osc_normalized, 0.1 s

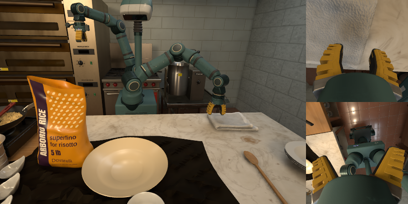R 390 48 448, 0 0 -100, 0 -100 0, 87. L -454 403 66, 0 0 -100, 100 -9 0, 54. Camera 5 1302 490, -8 -93 -36, -100 8 2

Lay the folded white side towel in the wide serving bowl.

[0.000, 0.000, 0.000, 0.000, 0.000, 0.000, -1.00, 0.000, 0.002, -0.059, 0.000, 0.000, 0.000, -0.21]
